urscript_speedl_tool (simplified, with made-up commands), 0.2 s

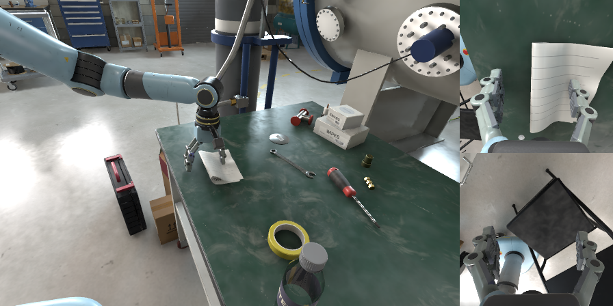R -123 394 -260, 0 100 0, -35 0 -94, 104. L -62 454 574, -7 100 -3, 94 7 34, 90. Camera 1222, 2 58 82, 100 -3 0

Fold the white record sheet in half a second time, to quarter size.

right: speedl(in_tool([0.000, 0.000, 0.000, 0.00, 0.00, 0.00]), a=5)
right: rq_move(0)
left: speedl(in_tool([-0.001, -0.004, 0.002, 0.03, 0.00, 0.00]), a=5)
left: rq_move(35)
